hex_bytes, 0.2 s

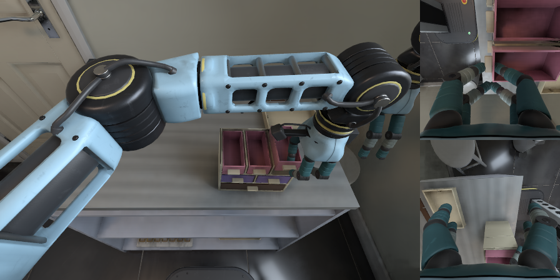R 342 351 299, 0 100 0, -5 0 -100, 112, tips 19 -71 129, 19 71 129, -19 71 129, -19 -71 129. L 194 375 213, 0 100 0, 4 0 100, 9, tips 19 11 131, 19 -14 131, -19 -4 128, -19 6 129. Base. Head 0 53. Camera 528, 0 80 60, 100 0 0

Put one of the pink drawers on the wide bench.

8008008008008008000008008008008008008008008008008008008007FE80D739800800800FFF800800800800800800800800800800800800800800800800800
